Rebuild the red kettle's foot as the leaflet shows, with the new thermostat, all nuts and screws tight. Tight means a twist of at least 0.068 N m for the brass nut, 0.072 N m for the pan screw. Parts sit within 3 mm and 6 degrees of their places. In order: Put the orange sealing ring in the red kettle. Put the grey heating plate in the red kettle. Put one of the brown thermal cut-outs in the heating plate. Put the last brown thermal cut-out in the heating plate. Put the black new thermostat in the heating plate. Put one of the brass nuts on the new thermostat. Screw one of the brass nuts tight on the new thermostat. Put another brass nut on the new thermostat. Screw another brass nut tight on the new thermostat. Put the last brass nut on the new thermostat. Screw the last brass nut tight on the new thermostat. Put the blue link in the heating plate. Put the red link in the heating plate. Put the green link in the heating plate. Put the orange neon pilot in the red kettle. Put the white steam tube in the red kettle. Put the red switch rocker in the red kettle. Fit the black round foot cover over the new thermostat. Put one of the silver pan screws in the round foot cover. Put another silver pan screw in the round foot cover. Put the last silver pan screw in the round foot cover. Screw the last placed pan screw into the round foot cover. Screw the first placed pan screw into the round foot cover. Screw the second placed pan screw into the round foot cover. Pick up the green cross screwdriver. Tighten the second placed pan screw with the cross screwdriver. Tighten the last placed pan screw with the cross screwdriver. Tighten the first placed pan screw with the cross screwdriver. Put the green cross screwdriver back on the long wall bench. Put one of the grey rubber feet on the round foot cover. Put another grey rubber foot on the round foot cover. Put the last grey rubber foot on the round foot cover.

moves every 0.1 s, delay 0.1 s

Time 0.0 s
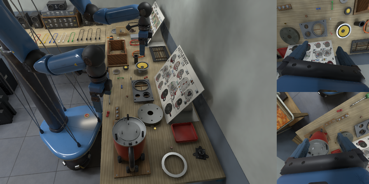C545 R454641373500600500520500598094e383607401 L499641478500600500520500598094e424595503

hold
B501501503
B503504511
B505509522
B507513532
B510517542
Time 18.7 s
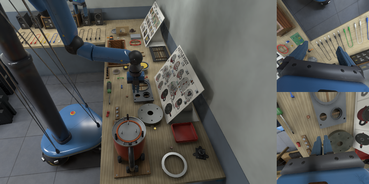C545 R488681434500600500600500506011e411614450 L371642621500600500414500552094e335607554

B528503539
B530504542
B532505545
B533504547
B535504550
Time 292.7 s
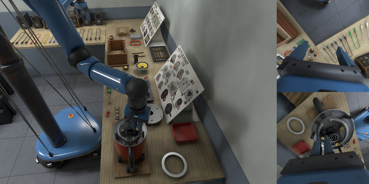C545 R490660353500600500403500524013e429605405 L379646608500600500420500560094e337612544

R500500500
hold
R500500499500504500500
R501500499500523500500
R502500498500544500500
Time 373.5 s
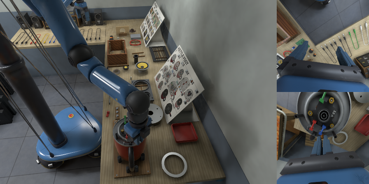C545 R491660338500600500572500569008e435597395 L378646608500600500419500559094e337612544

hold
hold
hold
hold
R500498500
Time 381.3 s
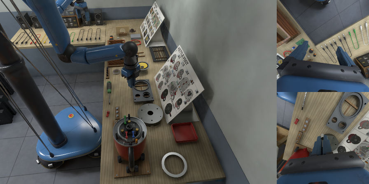C545 R482666425500600501572499569008e402619436 L378646608500600500419500559094e337612544

R500482446499522500500
R500481446499522501500
R499482447499522501500
R499482447499522500500
R499482447500523500500
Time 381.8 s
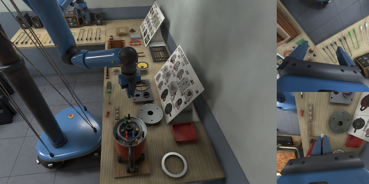C545 R481656396500600500594500534008e410618430 L378646608500600500419500559094e337612544

R498482447500523501500
R498485447499522501500
R497489447499522500500
R496493446500523500500
R495497447500524500500
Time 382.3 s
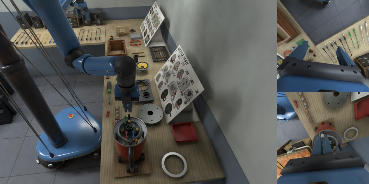C545 R480649367500600501600500491008e420613417 L378646608500600500419500559094e337612544

R493500449499524500500
R492501452499524500500
R492505456499522500500
R493508463499519500500
R496506478499511500500
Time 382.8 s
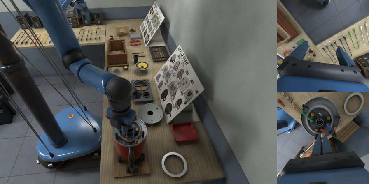C545 R476650340500600501586501449008e425606401 L378646608500600500419500559094e337612544

hold
hold
hold
hold
hold
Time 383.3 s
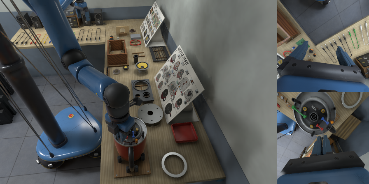C545 R475651337500600500583500444008e425604398 L378646608500600500419500559094e337612544

R500502500
R500504500
R500504500
R500504500
R500505500
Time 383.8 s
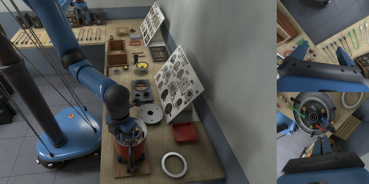C545 R475653337500600500583500444008e425604398 L378646608500600500419500559094e337612544

R500505500
R500504500
R500504500
R500505500
R500505500
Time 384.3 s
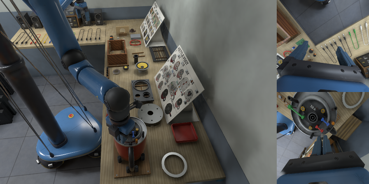C545 R475655337500600500583500444008e425604398 L378646608500600500419500559094e337612544

R500504500
R500504500
R499505500
R499505500
R500505500
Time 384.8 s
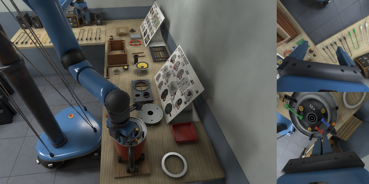C545 R475658337500600500583500444008e425604398 L378646608500600500419500559094e337612544

R500505500
R500504500
R500504500
R500504500
hold
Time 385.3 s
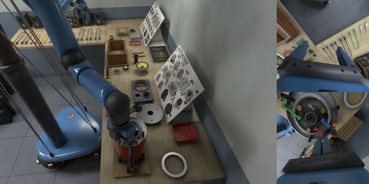C545 R475660337500600500583500444008e425604398 L378646608500600500419500559094e337612544

hold
hold
R500502500
R500501500500501500514
R500501500500501500505
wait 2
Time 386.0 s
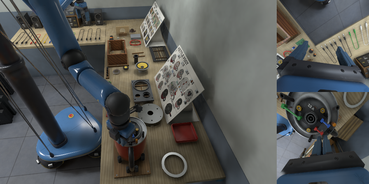C545 R475660337500600500582500443008e425604398 L378646608500600500419500559094e337612544

hold
hold
R499498500
R499492500
R500486500
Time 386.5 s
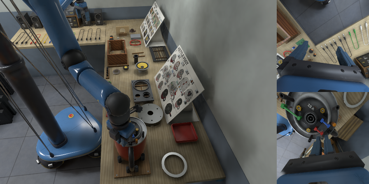C545 R475660337500600500582500443013e425604399 L378646608500600500419500559094e337612544

R500483500
R500484500
R500491500
hold
hold
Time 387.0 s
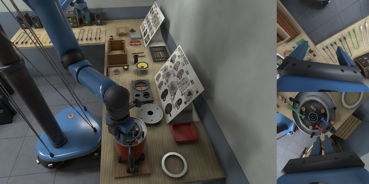C545 R475653337500600500582500443013e425604398 L378646608500600500419500559094e337612544

R500498500
R500496500
R500496500
hold
hold
hold
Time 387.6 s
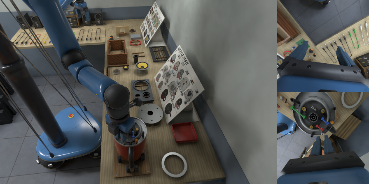C545 R475652337500600500582500443013e425604398 L378646608500600500419500559094e337612544

B500500496
B501500484
B501500469
B501500455
B502501443
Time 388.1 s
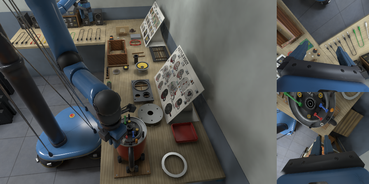C545 R467652328500600500578500438013e422604394 L388646605500600500423500564094e341612544

B502501436
B502500434
B502500435
B502500442
B501500452
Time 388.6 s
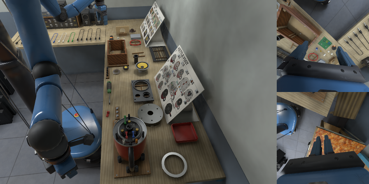C545 R432652302500600500561500420013e404604378 L423646590500600500441500581094e362612543

B501500466
B501501482
hold
hold
hold
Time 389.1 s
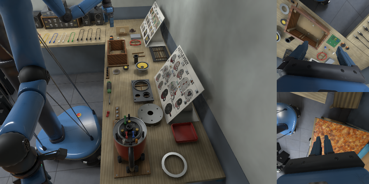C545 R418652296500600500554500416013e395604372 L434646583500600500448500585094e371612541

hold
hold
R505508519500495500513
R511515540500491500500
R514517550500489500500
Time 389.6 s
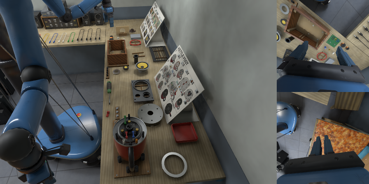C545 R420655302500600500558500418013e395606375 L433646583500600500448500585094e370612541

R514516550500489500500
R513518549500489500500
R513518547501489500500
R514518547501489500500
R514518547500489500500
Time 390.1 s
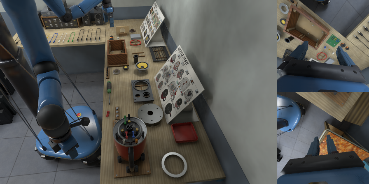C545 R427664329500600500574500433026e392616397 L433646583500600500448500585094e370612541

R514518549500489500500
R514517549501489499500
R514517550501489499500
R514517550500489500500
R514518550500489500500
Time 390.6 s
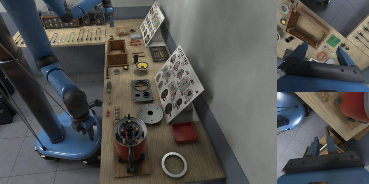C545 R436674356500600500587500450026e385619416 L434646583500600500448500585094e370612541

R514518550501489499500
R513517550501490499500
R513517550501490500500
R513517551501489500500
R513517551501489499500
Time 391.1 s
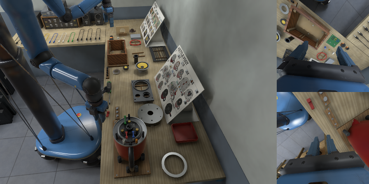C545 R443684384499600500595500469026e375619424 L433646583500600500448500585094e370612541

R510521549501490499500
R507525546501491500500
R501530538501493500500
R497531528501495499500
R497520516501497499500
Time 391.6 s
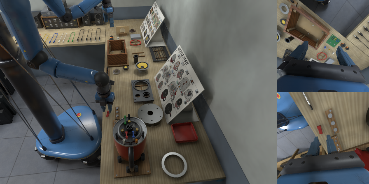C545 R446698408499600500599501486026e371619422 L434646583500600500448500585094e370612541

R499506505
R500501500500500500500
hold
hold
R498509500501499500500
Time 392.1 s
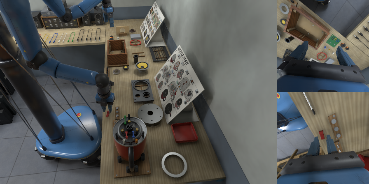C545 R446701411500600500599500487026e370619422 L433646583500600500448500585094e370612541

R497518501501498500500
R498519501
R499514500
R500508500
hold
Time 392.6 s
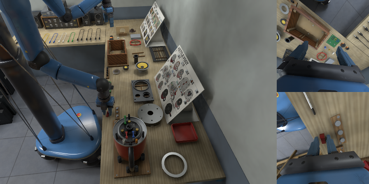C545 R445709411499600501599501489026e372619422 L434646583500600500448500585094e370612541

hold
R499499500500500499474
hold
hold
hold
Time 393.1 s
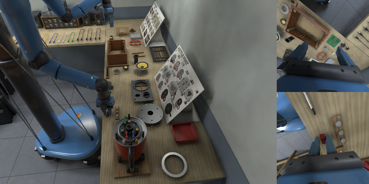C545 R445709411501600501599500489016e372619422 L433646583500600500448500585094e370612541

hold
hold
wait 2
R503482496500499500500
R507465490
R512460483500499501500
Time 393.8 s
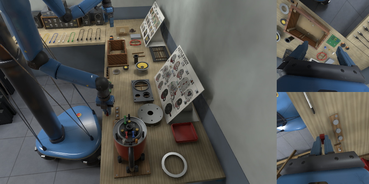C545 R446704410501600501599499490014e371619422 L434646583500600500448500585094e370612541

R516461476500499501500
R518461472500498500500
R518462471499498500500
R518462471499498501500
R518461472
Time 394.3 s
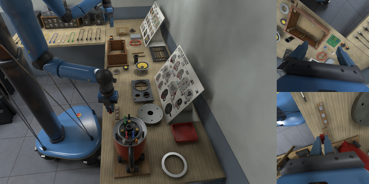C545 R455682396501600500600499493014e377619421 L434646583500600500448500585094e370612541

R517461472500498500500
R516461471500498500500
R515461471
R515462471499498501500
R516467468
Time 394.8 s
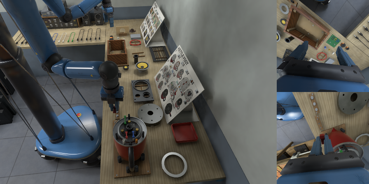C545 R464660380500600501600500496014e392619415 L433646583500600500448500585094e370612541

R517474465500498500500
R518485461500497500500
R519495457500497500500
R518500456500497500500
R517500457499497499500
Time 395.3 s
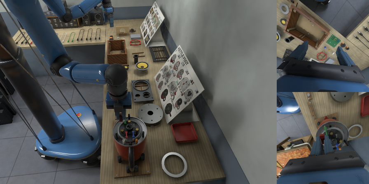C545 R474651359500600501600500501014e408613403 L433646583500600500448500585094e370612541

R516500459499497499500
R515501461499496500500
R513505464499497500500
R511509470500498499500
R507507483
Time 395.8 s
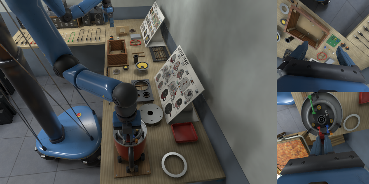C545 R482653337499600501600501507014e420604388 L433646583500600500448500585094e370612541

R502502495
hold
hold
hold
R500500500
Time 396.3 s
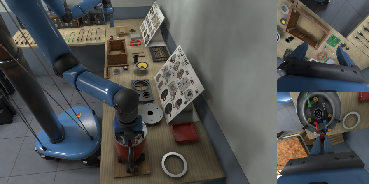C545 R483654334500600501600500508014e422602385 L433646583500600500448500585094e370612541

R501502499500499500500
R501503499
R501504500
R500505500
R500505501
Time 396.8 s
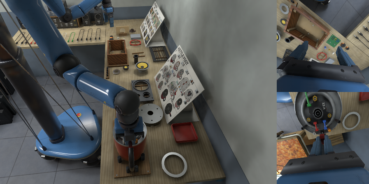C545 R483655334500600501600500509014e422602385 L434646583500600500448500585094e370612541

R500505501
R500505500
R500505499
R500505500
R499505500
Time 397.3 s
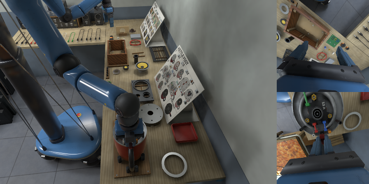C545 R483658334500600501600500509014e422602385 L434646583500600500448500585094e370612541

R499506500
R500505500
R500505500
R500505500
R500504500
